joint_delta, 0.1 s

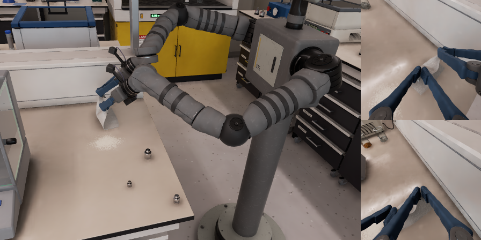R joints 101 18 -112 83 -151 82 71, 752 -113 100, 71 -21 -67, -28 -96 0, 1. L joints 66 18 -57 78 -142 70 -13, 742 -18 86, 54 -51 -67, -68 -73 0, 0. Camera 738 995 649, -24 -81 -53, -97 25 6

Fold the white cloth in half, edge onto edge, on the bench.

R500500500500500500500499 L500500500500500500500499
